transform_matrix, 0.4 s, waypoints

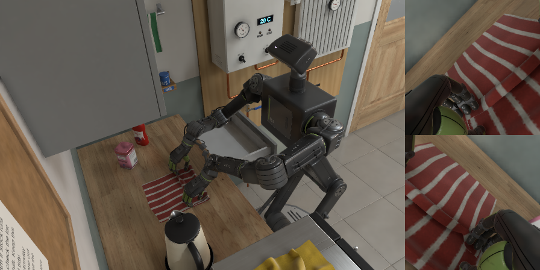R 514 -186 926, 2 0 -100, 100 7 2, 27, tips 15 26 124, 21 68 125, 4 67 124, -13 69 122, -27 70 109. L 531 6 926, 2 0 -100, -99 17 -2, 25, tips 16 -28 123, 21 -67 124, 4 -68 124, -13 -68 122, -28 -71 109. Base. Camera 802 875 2002, -29 -73 -62, -90 43 -9
right matrix: -0.072 0.997 0.017 0.514 0.997 0.072 0.005 -0.186 0.004 0.017 -1.000 0.926; gripper: 0.027; thumb: 0.015 0.026 0.124; index: 0.021 0.068 0.125; middle: 0.004 0.067 0.124; ring: -0.013 0.069 0.122; little: -0.027 0.070 0.109
left matrix: -0.166 -0.986 0.018 0.531 -0.986 0.166 -0.003 0.006 0.000 -0.018 -1.000 0.926; gripper: 0.025; thumb: 0.016 -0.028 0.123; index: 0.021 -0.067 0.124; middle: 0.004 -0.068 0.124; ring: -0.013 -0.068 0.122; little: -0.028 -0.071 0.109
base: 0.000 0.000 0.000

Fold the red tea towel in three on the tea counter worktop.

right matrix: -0.073 0.997 -0.001 0.518 0.997 0.073 0.003 -0.185 0.003 -0.001 -1.000 0.919; gripper: 0.050; thumb: 0.016 0.014 0.125; index: 0.021 0.077 0.126; middle: 0.004 0.079 0.126; ring: -0.013 0.073 0.122; little: -0.027 0.074 0.109
left matrix: -0.167 -0.986 0.005 0.535 -0.986 0.167 0.000 0.005 -0.001 -0.005 -1.000 0.921; gripper: 0.051; thumb: 0.016 -0.014 0.125; index: 0.021 -0.079 0.126; middle: 0.004 -0.080 0.126; ring: -0.013 -0.072 0.122; little: -0.028 -0.075 0.109
